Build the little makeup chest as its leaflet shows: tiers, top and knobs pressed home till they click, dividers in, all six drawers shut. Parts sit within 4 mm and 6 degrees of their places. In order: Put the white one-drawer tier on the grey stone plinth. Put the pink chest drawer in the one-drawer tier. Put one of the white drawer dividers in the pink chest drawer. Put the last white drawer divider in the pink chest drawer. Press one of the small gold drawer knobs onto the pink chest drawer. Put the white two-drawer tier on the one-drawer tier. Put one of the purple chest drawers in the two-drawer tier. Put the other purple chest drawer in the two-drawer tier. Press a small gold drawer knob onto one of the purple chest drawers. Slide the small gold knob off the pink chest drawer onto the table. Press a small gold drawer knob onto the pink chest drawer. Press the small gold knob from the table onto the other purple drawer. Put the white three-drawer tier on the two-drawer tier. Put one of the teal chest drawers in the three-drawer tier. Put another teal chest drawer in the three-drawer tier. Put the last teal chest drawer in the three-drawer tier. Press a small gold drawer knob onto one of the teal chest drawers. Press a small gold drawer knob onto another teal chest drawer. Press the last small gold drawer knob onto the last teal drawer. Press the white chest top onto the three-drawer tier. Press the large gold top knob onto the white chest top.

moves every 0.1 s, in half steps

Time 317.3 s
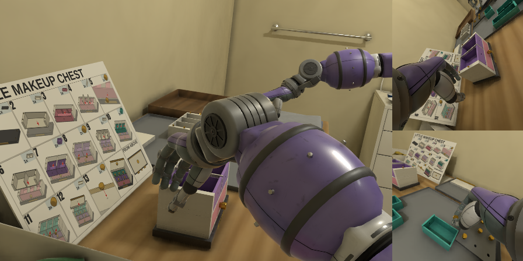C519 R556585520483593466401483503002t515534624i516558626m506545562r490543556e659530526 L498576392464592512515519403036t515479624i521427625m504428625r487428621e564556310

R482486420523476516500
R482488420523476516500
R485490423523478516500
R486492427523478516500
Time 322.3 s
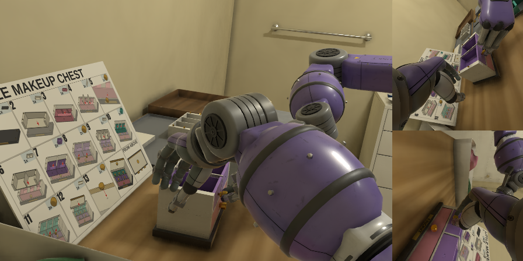C519 R524585414420558514483500401002t515534624i516558626m506545562r490543556e589536500 L498576392464592512515519403036t515479624i521427625m504428625r487428621e563557309

R496500501
R496500501t503515495
R496500501
hold
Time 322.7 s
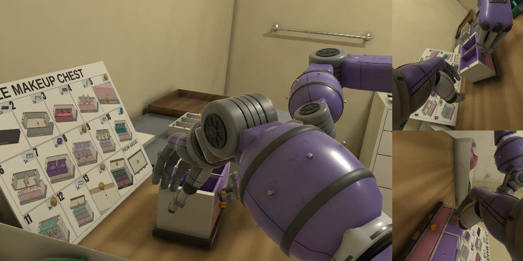C519 R523585414420558514483500401002t516534624i516558626m506545562r490543556e588536500 L498576392464592512515519403036t515479624i521427625m504428625r487428621e563557309

R498500501
R496500501
R496500501
R496500501
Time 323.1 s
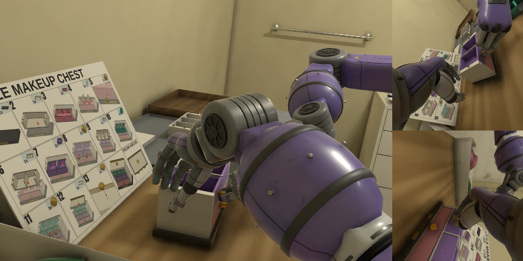C519 R523585414420558514483500401002t516534624i516558626m506545562r490543556e588536500 L499576392464592512515519403036t515479624i521427625m504428625r487428621e563557309

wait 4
Rt501514495
hold
hold
R495502503t500517494i503480492
Rt501518494
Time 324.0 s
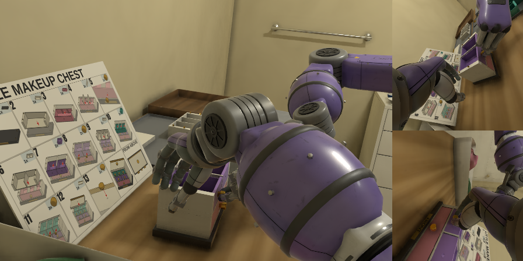C519 R522585414420558514483500401002t516534624i516558626m506545562r490543556e588536499 L499576392464592512515519403036t515479624i521427625m504428625r487428621e563557309

R495500503i504479491
R493500504
hold
R493500504
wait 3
Rt499518493
hold
hold
L499498504498506500500
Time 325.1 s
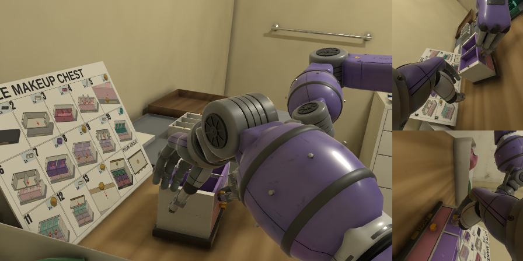C519 R522585414420559514483500401002t516535624i516558626m506545562r490543556e588536500 L499576392464592512515519403036t515479624i521427625m504428625r487428621e563557310

R491502504 L502496511495512497500
R493502504 L503494515491516494500
L504494517489520493500
L504494519489522493500
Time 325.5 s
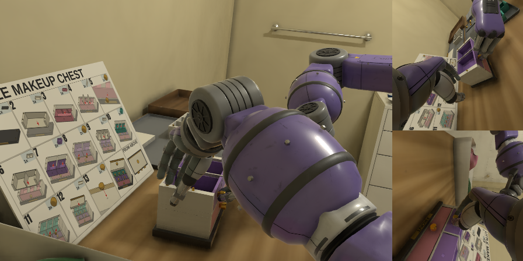C519 R522585414420559514483500401002t516535624i516558626m506545562r490543556e588536500 L500574395468594511504513401036t515479624i521427625m504428625r487428621e559556314

R495502505 L504494519491522494500
R497502505 L506492520490522491500
L506492520490520491500
L505494522489520493500
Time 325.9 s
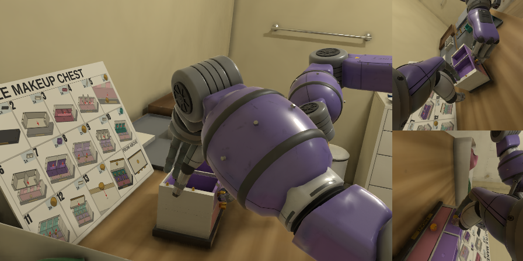C519 R522585414420558514483500401002t516535624i516558626m506545562r490543556e588536500 L501573399476597508487505401036t515479624i521427625m504428625r487428621e554554321

L505496522489520493500
R497502503 L505498524491518494500
L505500524495512497500
L504506526496508499500
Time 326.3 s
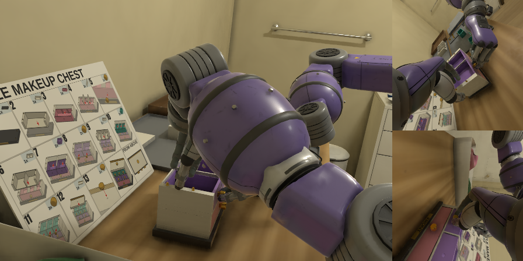C519 R522585414420558514483500401002t516535624i516558626m506545562r490543556e588536500 L503573404480598505476500403036t515479624i521427625m504428625r487428621e550552329

R500500502e499490498 L505512524
L505516522500500500500
Rt500517494 L504518517
L504520511
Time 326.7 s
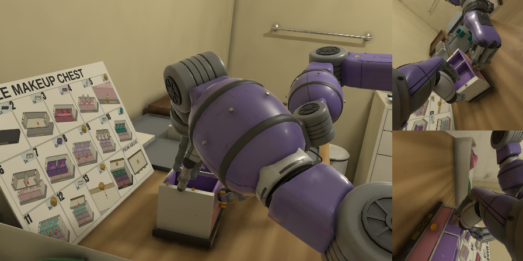C519 R522585414420558514483500401002t516535624i516558626m506545562r490543556e588535499 L504576408480598505475500403036t515479624i521427625m504428625r487428621e550553332

L501520506
L500522502
L500522500
L500522500
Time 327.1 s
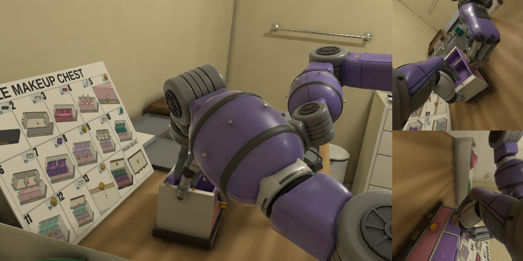C519 R522585414420558514483500401002t516535624i516558626m506545562r490543556e588535499 L504581408480598505475500403036t515479624i521427625m504428625r487428621e550555332

L500520500
L500518500
L500512500
L500506500
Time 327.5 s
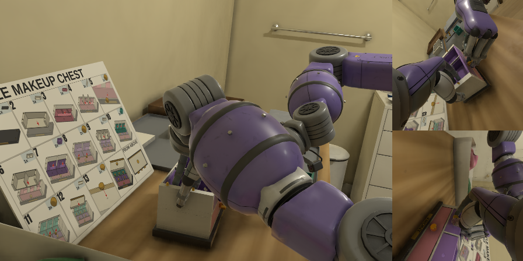C519 R522585414420558514483500401002t516535624i516558626m506545562r490543556e588535499 L504584408480598505475500403036t515479624i521427625m504428625r487428621e551557331

hold
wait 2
Lt500495500i500504500m500505500r500505500
hold
Lt500495500i500504500m500505500
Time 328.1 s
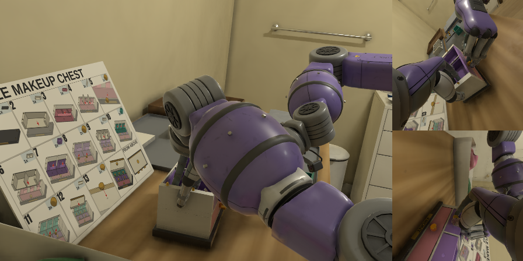C519 R522585414420558514483500401002t516535624i516558626m506545562r490543556e588535499 L504584408480598505475500403029t515475624i521430625m504432625r487431621e551557331

Lt500496500i500504500m500505500r500505500
Lt500497500i500504500m500505500
Lt500497500i500504500m500505500r500505500
Lt500496500i500504500m500505500r500505500
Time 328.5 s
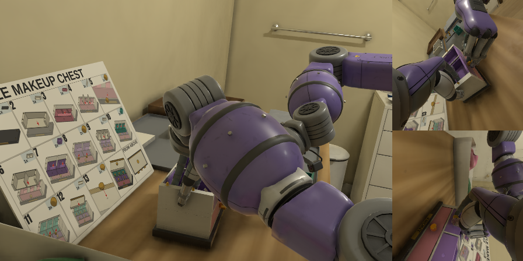C519 R522585414420558514483500401002t516535624i516558626m506545562r490543556e588535499 L504584408480598505475500403020t515471624i521435625m504437625r487436621e551557331

Li500504500m500505500r500505500
Lt500496500i500504500m500502500r500505500
Lt500501500i500504500m500499500r501500500
Li500504500
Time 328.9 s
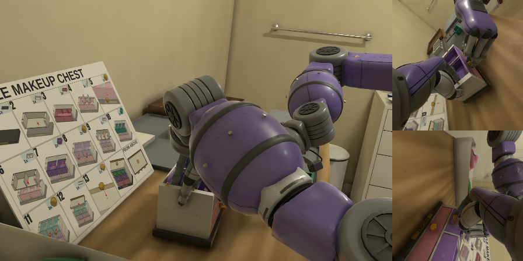C519 R522585414420558514483500401002t516535624i516558626m506545562r490543556e588535499 L504584408480598505475500403015t515469625i521439625m504439626r487440622e551557331

Lt500499500i500501500m500501500r500501500
Lt500493499i500502499m500503499r500501500
Lt501486496i500506497m500505498r500502499
Rt499517494i504478490 Lt502480493i499510496m500506497r500504499
Lt502480493m500506497r500503499
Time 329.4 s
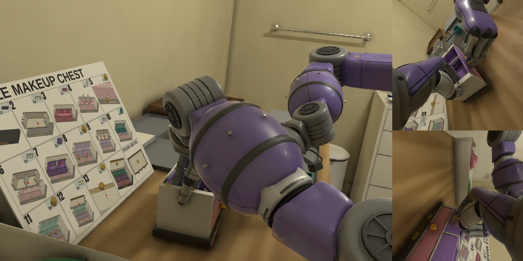C519 R522585414420558514483500401002t515535624i516558626m506545562r490543556e588535499 L504584408480598505475500403011t515467624i521441625m504441625r487441621e551557331

Li499510497
Lt502482494r501503499
hold
Lm501505498
Lr500503499
hold
hold
hold
hold
hold
hold
hold
Li500509497
hold
hold
hold
Lt502481493
hold
hold
hold
hold
Lm500505499
hold
Lm500505498
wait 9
Rt499516495
hold
hold
hold
R498500501
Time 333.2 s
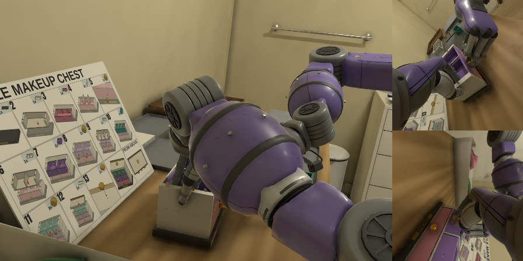C519 R523585414420558514483500401002t515535624i516558625m506545562r490543556e588535499 L504584408480598505475500403011t515467624i521441625m504441625r487441621e551557331

hold
R498500501
hold
hold
hold
hold
Li499508497r500504499
hold
hold
hold
hold
Lr501504498
hold
hold
Li500508497
Lr500503499
hold
hold
hold
Lr501504499
hold
hold
Lt501481493
Lr500504498
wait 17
Lm500504498
hold
hold
hold
hold
hold
hold
hold
hold
hold
hold
hold
hold
hold
hold
Li500507497
hold
hold
hold
hold
hold
hold
Lr501504498
hold
Rt500517494
hold
Lr500503499
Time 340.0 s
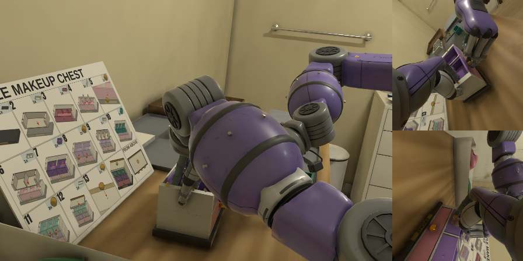C519 R522585414420558514483500401002t515534624i516558625m506545562r490543556e588535499 L504584408480598505475500403010t515467624i521441625m504441625r488441621e551557331

hold
hold
Li499507498r501504498
hold
hold
Lr500503499
hold
Li500508497
hold
hold
hold
hold
hold
hold
hold
hold
hold
hold
hold
hold
hold
hold
hold
hold
Lt501481493
hold
hold
Li500507497
hold
Li499507498
Li499507498
hold
hold
hold
hold
hold
hold
hold
hold
hold
hold
hold
hold
hold
hold
hold
hold
hold
hold
hold
hold
hold
hold
hold
hold
hold
hold
hold
hold
hold
hold
hold
hold
hold
hold
hold
hold
hold
Lt500481493
hold
hold
Lt501481493
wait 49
R500500502
R502500500
R504502501
hold
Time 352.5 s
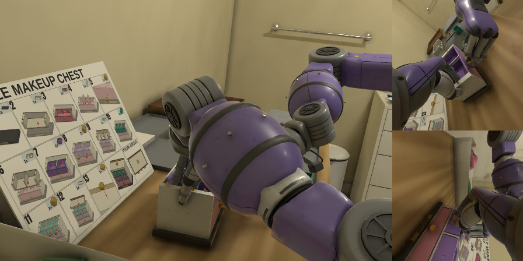C519 R523585414420558514483500402002t515534624i516558625m506545562r490543556e588535499 L504584408480598505475500403010t515466624i521441625m504441625r487441621e551557331

R504500501
R506500501
R506502501
R508502502
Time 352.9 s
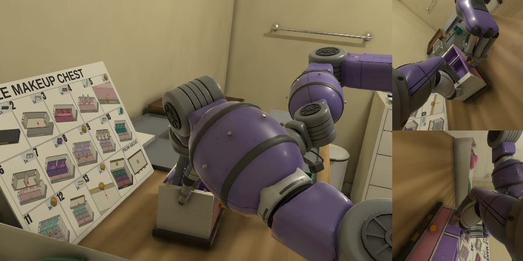C519 R523585414420558514483500402002t515534624i516558625m506545562r490543556e588535499 L504584408480598505475500403010t515466624i521441625m504441625r488441621e551557331

hold
hold
R502500500t503517494 Lt502481493
Li500506498
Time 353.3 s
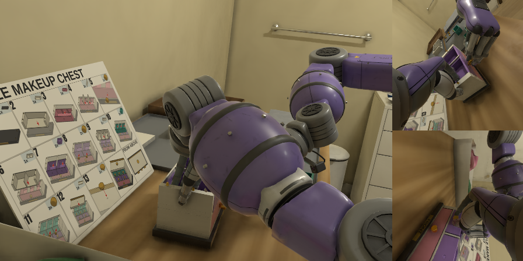C519 R524585414420558514483500401002t513533624i516556625m506545562r490543556e588536499 L504584408480598505475500403010t515466624i521441625m504441625r488441621e551557331

hold
hold
Rt504519494i503480492
hold
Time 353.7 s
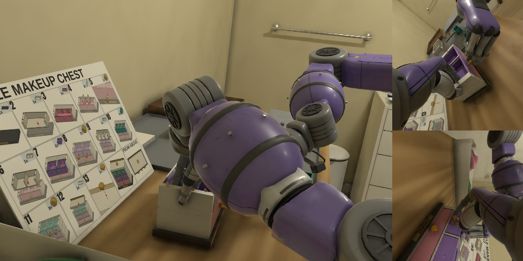C519 R524585414420558514483500401002t513533624i523555625m506545562r490543556e588535499 L504584408480598505475500403010t515466624i521441625m504441625r488441621e551557331

hold
Rt507518494i495482491
Rt510517494i493482490
Rt513516495
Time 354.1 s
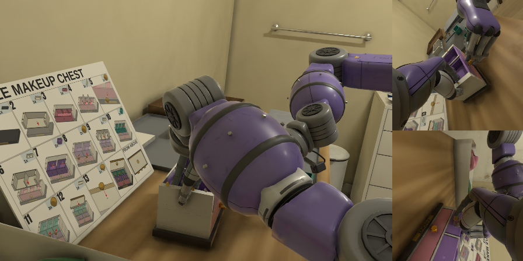C519 R524585414420558514483500401002t511533624i518555625m506545562r490543556e588535499 L504584408480598505475500403010t515466624i521441625m504441625r488441621e551557331

Rt514519494i502482492
hold
Rt506521493
Rt500522492i503483493
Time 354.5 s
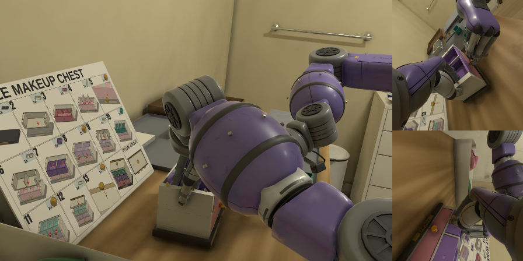C519 R524585414420558514483500401003t522532625i516555625m506545562r490543556e588535499 L504584408480598505475500403010t515466624i521441625m504441625r488441621e551557331

Rt497521493 Lm501504499
hold
Rt498520493i501481491
Lt502481493
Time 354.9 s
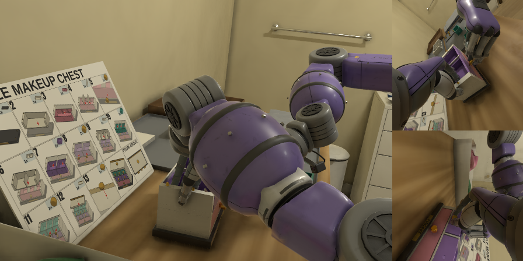C519 R524585414420558514483500401003t517533625i519556626m506545562r490543556e588535499 L504584408480598505475500403010t515466624i521441625m504441625r488441621e551557331

hold
hold
Rt504520493
hold
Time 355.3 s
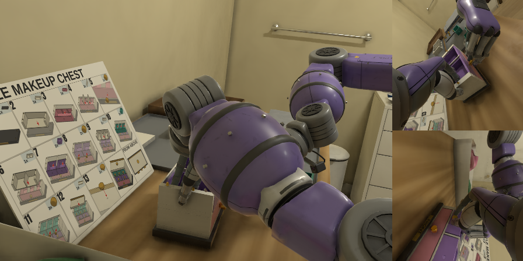C519 R524585414420558514483500401003t517533625i519556625m506545562r490543556e588535499 L504584408480598505475500403010t515466624i521441625m504441625r488441621e551557331

hold
Lt503481493
hold
hold
hold
Lm500505498
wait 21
Rt504520492
hold
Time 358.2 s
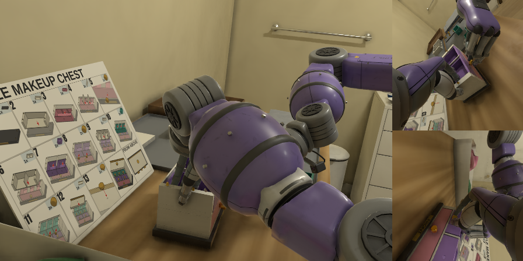C519 R524585414420558514483500401003t518533625i519556625m506545562r490543556e588535499 L504584408480598505475500403010t515466624i521441625m504441625r488441621e551557331

hold
hold
hold
hold
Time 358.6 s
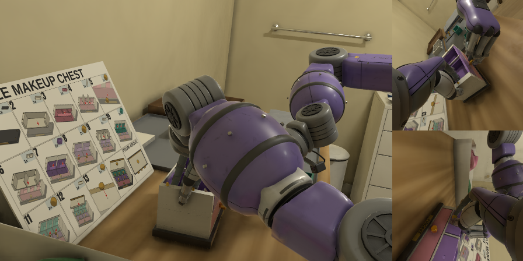C519 R524585414420558514483500401003t519533624i519556625m506545562r490543556e588535499 L504584408480598505475500403010t515466624i521441625m504441625r488441621e551557331

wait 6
Lt503480493
hold
hold
Rt501520493
hold
hold
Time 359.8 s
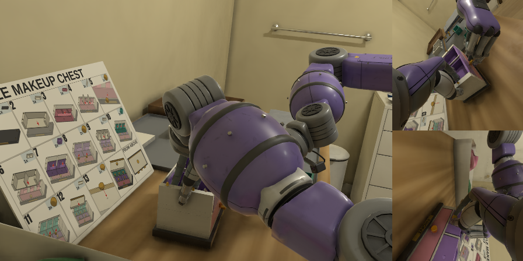C519 R524585414420558514483500401003t519533624i519556625m506545562r490543556e588535499 L504584408480598505475500403010t515466624i521441625m504441625r488441621e551557331

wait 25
Li500505498m500505497
hold
hold
Lm500505498
hold
hold
hold
hold
hold
hold
hold
hold
hold
hold
hold
hold
hold
hold
Rt501519493i500482492 Li499506499
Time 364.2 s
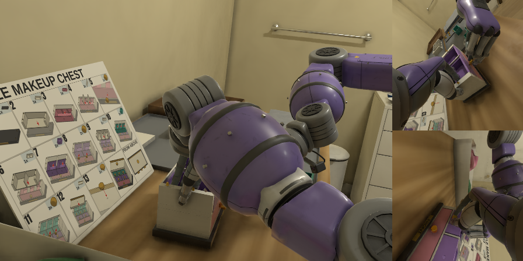C519 R524585414420558514483500401003t519533624i519556625m506545562r490543556e588535499 L504584408480598505475500403010t515466624i522441625m504441625r488441621e551557331

Rt501517494i500484493
Rt501516495i501486494
Rt501515495i502487495
Li500506498
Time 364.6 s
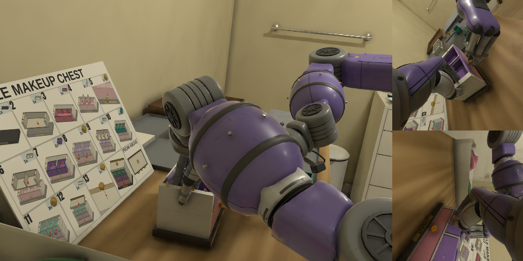C519 R524585414420558514483500401003t519533624i516557625m506545562r490543556e588535499 L504584408480598505475500403010t515466624i521441625m504441625r488441621e551557331

Rt500514496
Ri502487495
Rt500513496
Ri502488496
